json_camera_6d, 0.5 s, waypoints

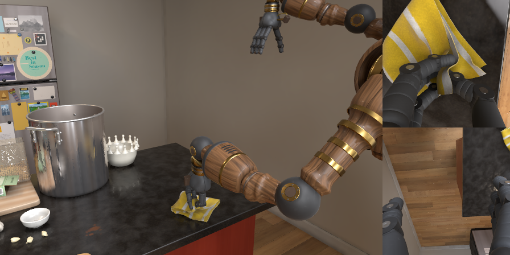R 324 -324 1288, 0 96 28, -83 16 -54, 126, tips 0 -75 145, 23 74 147, 0 74 147, -23 74 147. L 21 268 1080, -5 87 49, 36 47 -81, 0, tips 0 -1 140, 23 3 142, 0 -16 149, -23 2 142. Camera 1514, 0 -96 -28
{"right": {"position": [0.324, -0.324, 1.288], "rotation": [0.563, 0.230, -0.794, -0.826, 0.162, -0.539], "gripper": 0.126, "thumb": [0.000, -0.075, 0.145], "index": [0.023, 0.074, 0.147], "middle": [0.000, 0.074, 0.147], "ring": [-0.023, 0.074, 0.147]}, "left": {"position": [0.021, 0.268, 1.080], "rotation": [0.931, -0.132, 0.341, 0.362, 0.470, -0.805], "gripper": 0.000, "thumb": [0.000, -0.001, 0.140], "index": [0.023, 0.003, 0.142], "middle": [0.000, -0.016, 0.149], "ring": [-0.023, 0.002, 0.142]}}

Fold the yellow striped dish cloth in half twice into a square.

{"right": {"position": [0.324, -0.324, 1.289], "rotation": [0.563, 0.230, -0.794, -0.826, 0.162, -0.539], "gripper": 0.126, "thumb": [0.000, -0.075, 0.145], "index": [0.023, 0.074, 0.147], "middle": [0.000, 0.074, 0.147], "ring": [-0.023, 0.074, 0.147]}, "left": {"position": [0.022, 0.284, 1.076], "rotation": [0.911, -0.144, 0.386, 0.410, 0.406, -0.817], "gripper": 0.000, "thumb": [0.000, -0.011, 0.134], "index": [0.023, 0.002, 0.142], "middle": [0.000, 0.004, 0.141], "ring": [-0.023, 0.003, 0.142]}}
